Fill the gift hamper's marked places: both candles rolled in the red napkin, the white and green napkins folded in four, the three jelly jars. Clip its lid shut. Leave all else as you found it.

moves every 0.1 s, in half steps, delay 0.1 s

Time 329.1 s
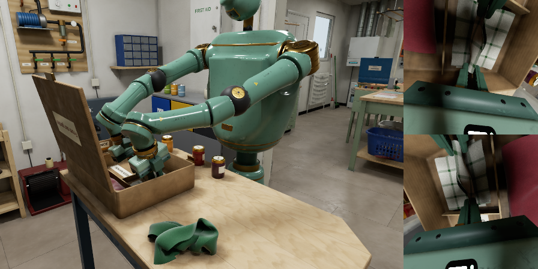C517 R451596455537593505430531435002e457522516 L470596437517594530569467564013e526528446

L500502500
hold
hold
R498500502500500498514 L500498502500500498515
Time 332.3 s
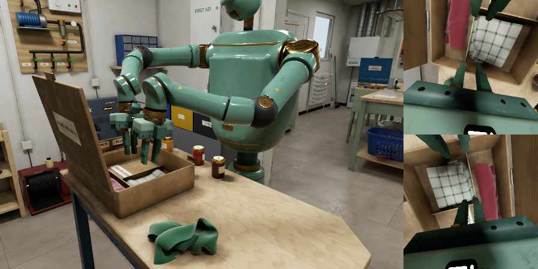C517 R446575449505597475427486433013e440501533 L464575432484599497572514568024e544534430

B490529500
R502498500 B488535500
B486540501
B485544501
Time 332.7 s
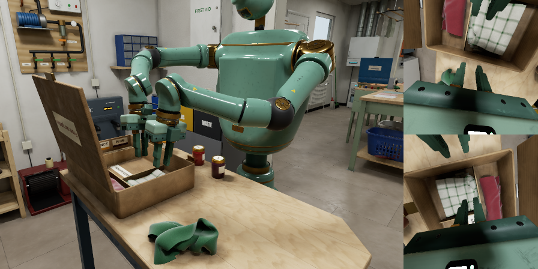C517 R457575444505597475427486433013e451500527 L475575426484599497572514568024e555534424

B484548501
B482551500
B481553500
B482553500
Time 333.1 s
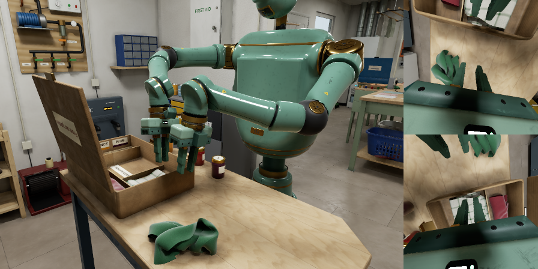C517 R475575433505597475427486433013e469501517 L494575415484599497572514568024e574534415

B482553501
B482552501
B482550500
B484547500
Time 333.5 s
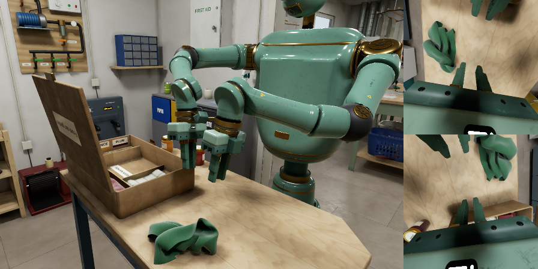C517 R496575422505597475427486433013e490501505 L515575404484599497572514568024e595534404

B485544501
B486539501
B488534500
B491528500
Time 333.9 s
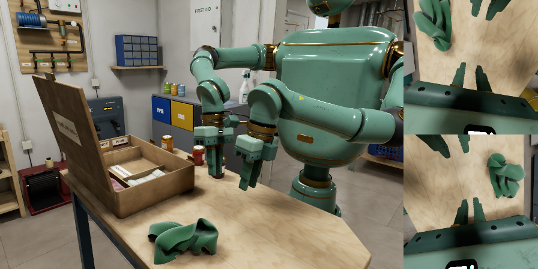C517 R516575412504597475427486433013e510501494 L534575394484599497572514568024e615534393

B493521500
B495514500
B497508500
hold
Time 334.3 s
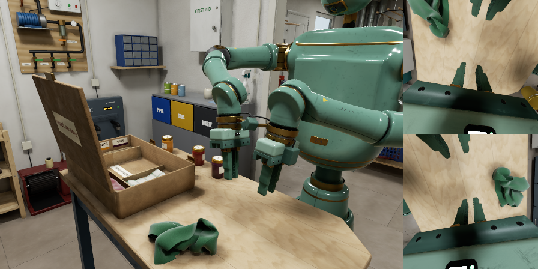C517 R523575408504597475427486433013e516500491 L541575390484599497572514568024e621534390

hold
R498500500500500500504
R497502497498504498500 L506500499505498505500
R496502493493510497500 L514500497508496508505
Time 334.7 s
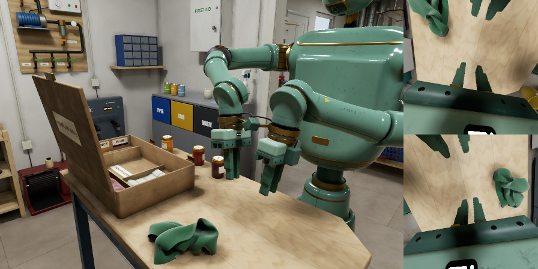C517 R523575408505597475427486433017e517501491 L542575390484599497572514568024e622535389

R491504488488514494500 L520502496513496513500
R486506485486518493505 L521502495516496517500
R483510481484520491500 L525502492521494520500
R483508479484522491503 L527502492523492521500
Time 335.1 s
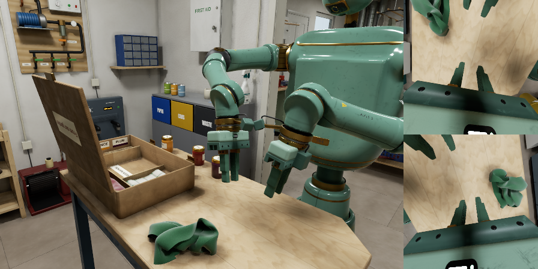C517 R521576405505595468421485441022e516503492 L545575389475597505569514571029e629538386

R483508477482524492500 L529502491524492523500
R483508477481524490504 L529502491524492523503
R481510478481524490500 L529502491524492523500
R481510478481524490504 L529502491524492523503
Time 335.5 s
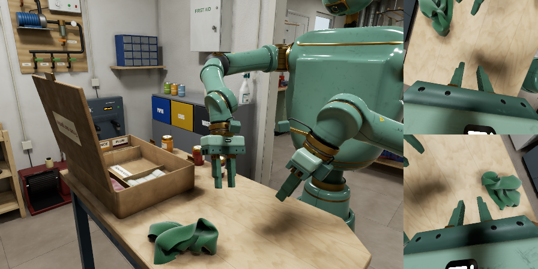C517 R517578400505590456411484457029e515507494 L551575387459589518562513577030e643545384

R479508478482524492500 L531502491524492523500
R479508480482524492504 L531500491524492523500
R479508480482524492500 L528500490521492522500
R479508480482524492504 L528500490521494522504
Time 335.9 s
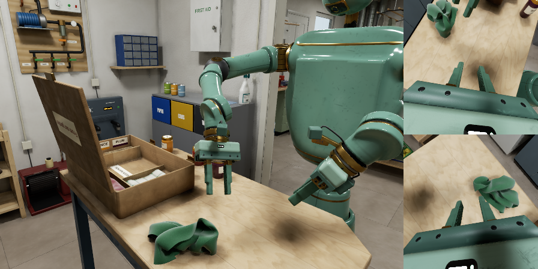C517 R513580396503583444404486475037e515511495 L557576385443577529555509583033e656551385

R479508478482524492500 L528500490524494523500
R481508478481524490504e505512495 L530498489524492523500e547528526
R481508478481524490500 L528498490521492522500
R479506480482524492503 L525498492518494518503
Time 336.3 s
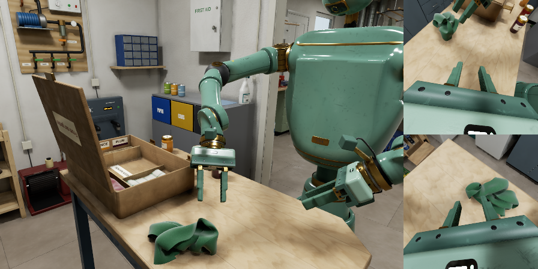C517 R508582391497575434401491494045e516515495 L563576383430561537550504587037e667556389

R480508482484522491500 L519498494516494515500
R482508484484518493500 L513498495511496512500
R485504487487516495500 L508500498506498507500
R488502490491512496500
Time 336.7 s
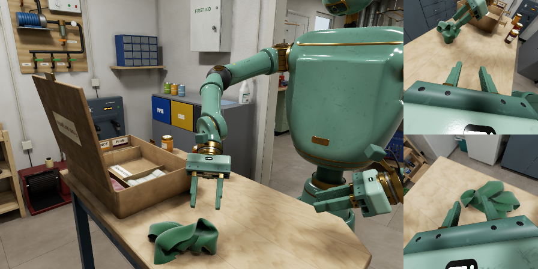C517 R504584387490566426401498511048e518519494 L567575381422548540546500589040e673560394

hold
R498500498498502500505
R500500500
hold
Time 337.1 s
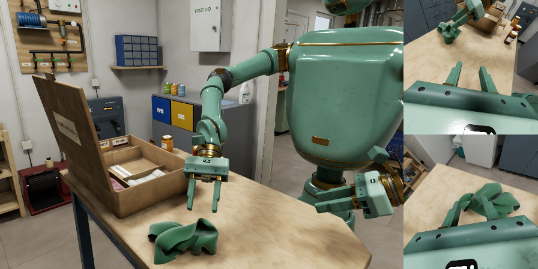C517 R503584386488564424401500516050e519520493 L567575381422547540546500589040e673560394

R500498500500500500497
hold
hold
R502500502
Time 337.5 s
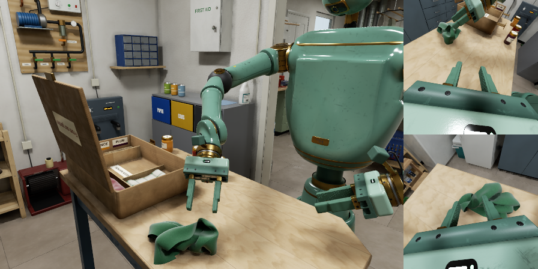C517 R502584385488564424401500516050e519520493 L567575381422547540546500589040e673560394

hold
hold
R499506494
R497512486500500500503
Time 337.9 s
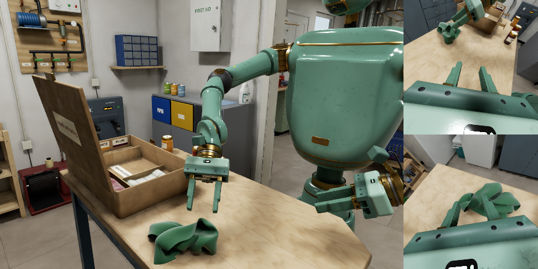C517 R503584385488564424401500516050e519520493 L567575381422547540546500589040e673560394

R497516478
R496516474500500500491
R495518477
R495518479500500500496
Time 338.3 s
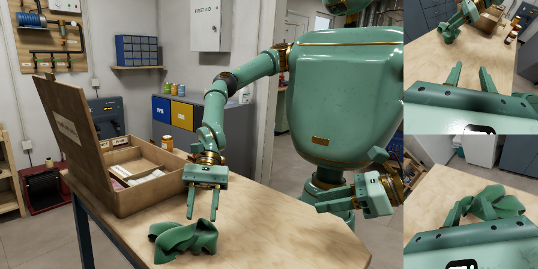C517 R502588381488564424401501516044e523523488 L567575381422547540546500589040e673560394

R497516484
R499510488
hold
hold
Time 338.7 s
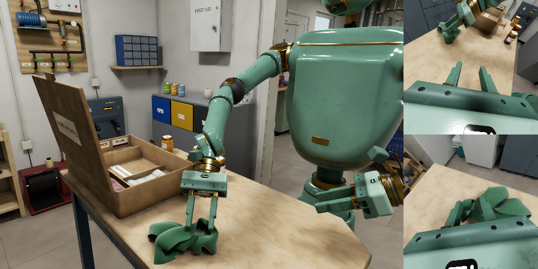C517 R501591378489564424401501515040e529527483 L567575381422547540546500589040e673560394

hold
R500500500500500500480
R500500500
hold
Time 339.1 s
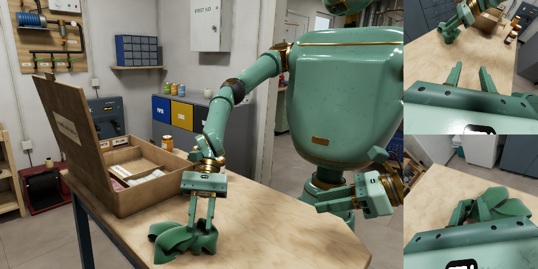C517 R501591377489564424401501515020e530528483 L567575381422547540546500589040e673560394

hold
R500498500500502500480
hold
hold
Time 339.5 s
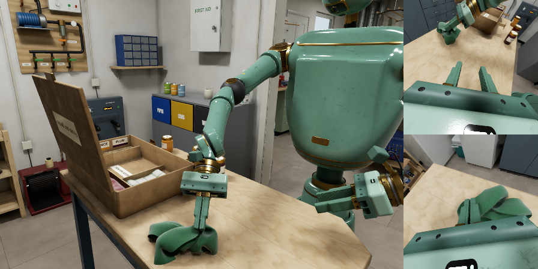C517 R501591377488564424401501516002e530528482 L567575381422547540546500589040e673560394

hold
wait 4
R501486504500498502500
R502474508
R505462511502496500500
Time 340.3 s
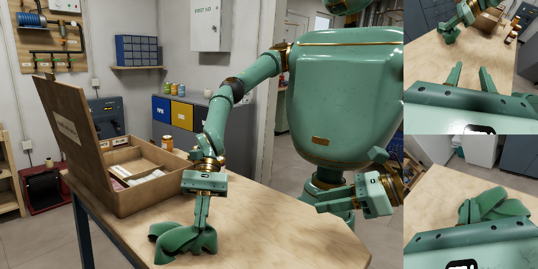C517 R501590378488564424401500516002e529527483 L567575381422547540546500589040e673560394

R507454513504496499500e467454520
R507442515504494499500e466446522
R510436518504494499500
R513436520504494499500
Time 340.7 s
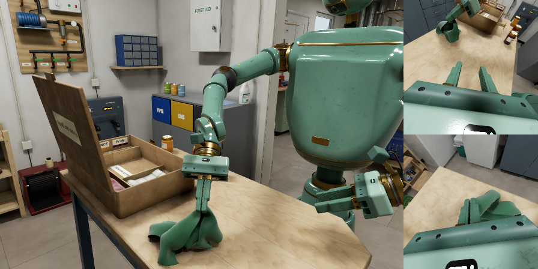C517 R502580380490566425401500513002e522518487 L567575381422547540546500589040e673560394

R513438520504492499500
R513440520504492499500
R513442520504494499500
R515444519504494499500
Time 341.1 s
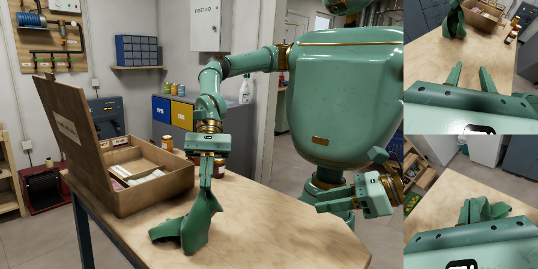C517 R505567384494568427400500508002e516508493 L567575381422547540546500589040e673560394

R517446519504492499500e487456517
R517446519506492499500e489460517
R517448519506492501500
R517452519506492501500
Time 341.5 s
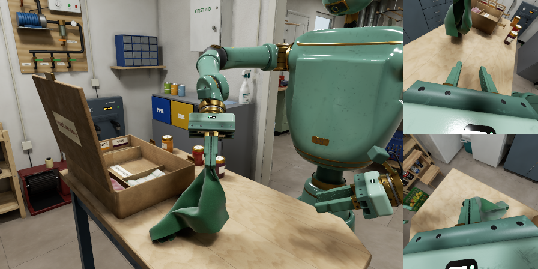C517 R508556388497570429400500504002e513500497 L567575381422547540546500589040e673560394

R518454518506492501500
R521454520506492501500
R521454520504490501500
R521456522506490499500
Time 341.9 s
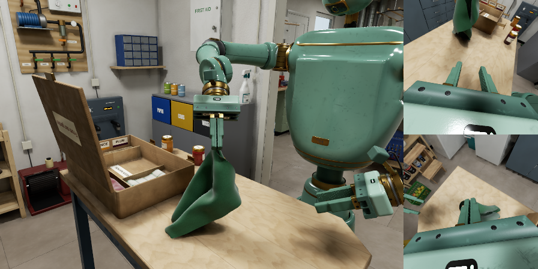C517 R511546392500573432400499498002e512494501 L567575381422547540546500589040e673560394

R521458522506492499500
R523458521506492501500
R524458523506492501500
R522460524506490501500e500470516
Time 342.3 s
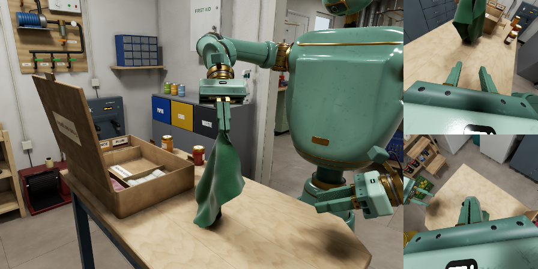C517 R516538397504576435400499492002e511489504 L567575381422547540546500589040e673560394

R524464525506490501500
R524466525506492501500
R526464523506492499500
R528466524506490499500
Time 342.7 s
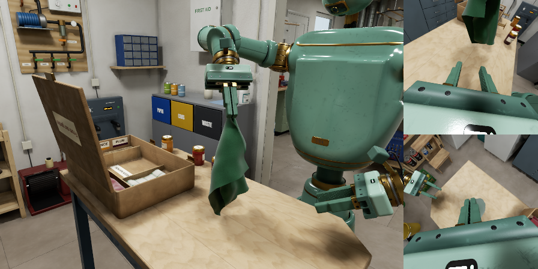C517 R521530402508578438401499486002e511483508 L567575381422547540546500589040e673560394

R528470524506490501500
R524474523506492501500
R521478520504494501500
R518482515504496499500
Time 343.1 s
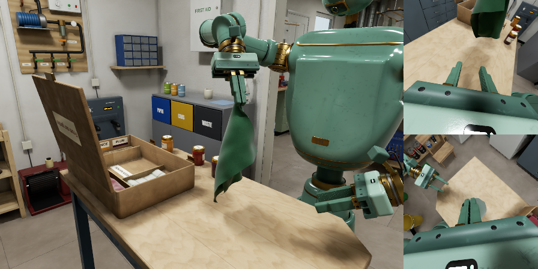C517 R526524407511581442402499480002e511479510 L567575381422547540546500589040e673560394

R515488511504496499500
R508494506
hold
hold
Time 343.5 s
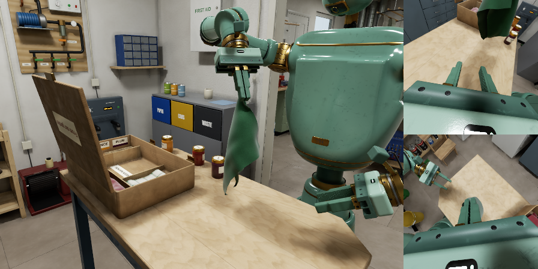C517 R528522409512582444402500478002e511477512 L567575381422547540546500589040e673560394

hold
hold
hold
hold
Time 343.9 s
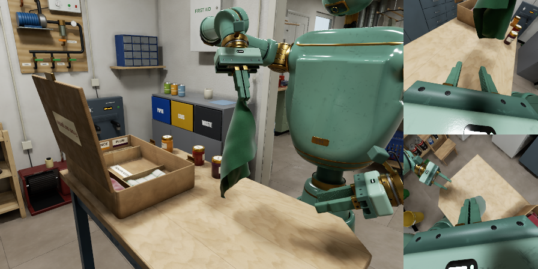C517 R528522409513582444402500478002e511477512 L567575381422547540546500589040e673560394

hold
hold
hold
hold
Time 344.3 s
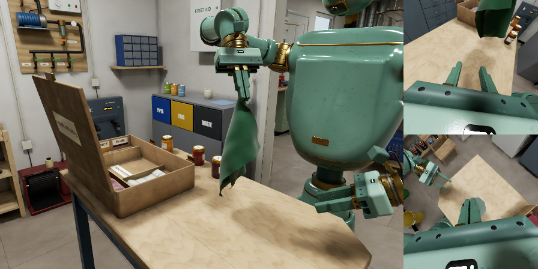C517 R528522409513582444402500478002e511477512 L567575381422547540546500589040e673560394

hold
hold
hold
hold
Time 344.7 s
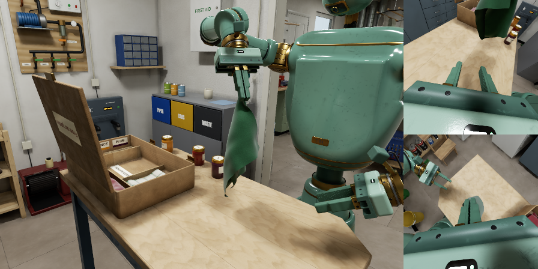C517 R528522409513582444402500478002e511477512 L567575381422547540546500589040e673560394

hold
hold
hold
hold
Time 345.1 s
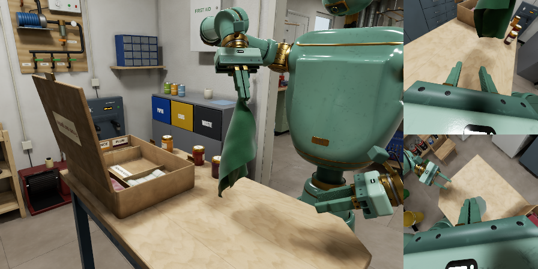C517 R528522409513582444402500478002e511477512 L567575381422547540546500589040e673560394

hold
hold
hold
hold
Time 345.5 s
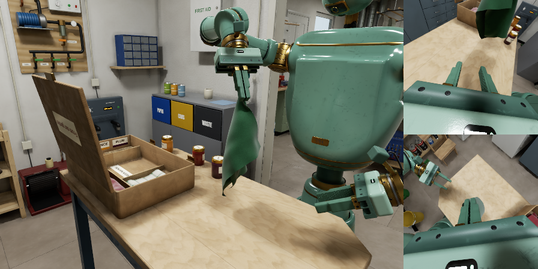C517 R528522409513582444402500478002e511477512 L567575381422547540546500589040e673560394

hold
hold
hold
hold
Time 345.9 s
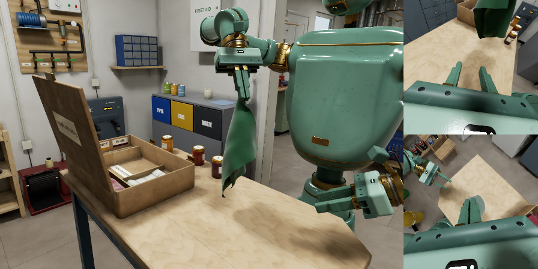C517 R528522409513582444402500478002e511477512 L567575381422547540546500589040e673560394

hold
hold
hold
hold
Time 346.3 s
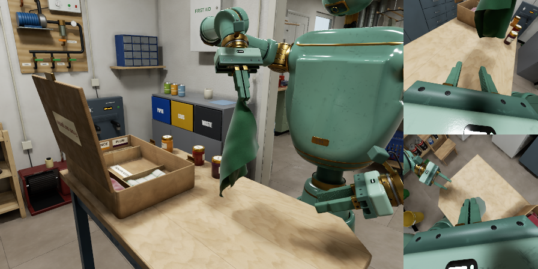C517 R528522409513582444402500478002e511477512 L567575381422547540546500589040e673560394

hold
hold
hold
hold
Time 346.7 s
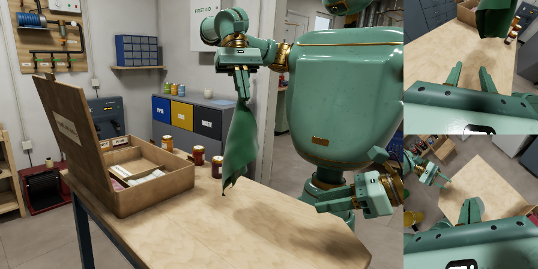C517 R528522409513582444402500478002e511477512 L567575381422547540546500589040e673560394

hold
hold
hold
hold
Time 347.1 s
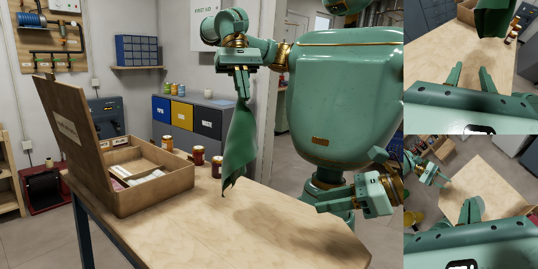C517 R528522409513582444402500478002e511477512 L567575381422547540546500589040e673560394

hold
hold
hold
hold
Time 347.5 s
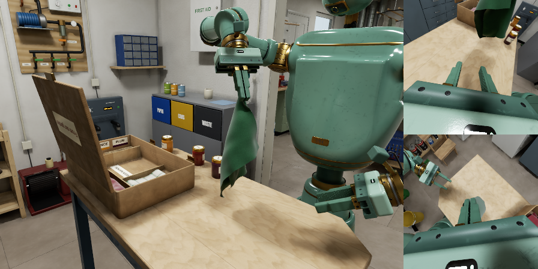C517 R528522409513582444402500478002e511477512 L567575381422547540546500589040e673560394

hold
hold
hold
hold
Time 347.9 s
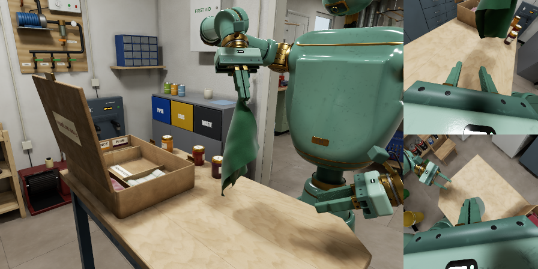C517 R528522409513582444402500478002e511477512 L567575381422547540546500589040e673560394

hold
hold
hold
hold
hold
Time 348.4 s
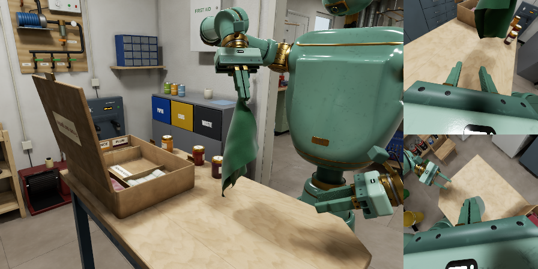C517 R528522409513582444402500478002e511477512 L567575381422547540546500589040e673560394

hold
hold
hold
hold
hold
